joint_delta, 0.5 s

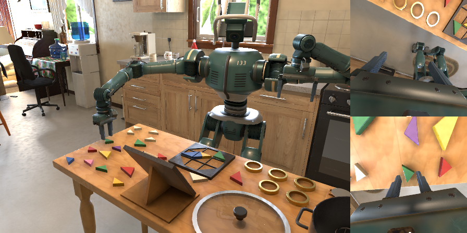R joints 85 65 -98 73 -88 78 -79, 492 -478 41, 0 1 -100, 100 -4 0, 40. L joints 114 84 -75 134 -59 115 -122, 255 318 282, 0 0 -100, 0 -100 0, 110. Torso joints 354. Base. Camera 1368 364 590, -82 -44 -36, -46 89 -1

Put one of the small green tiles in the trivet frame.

R477492497484499474493500 B500500500
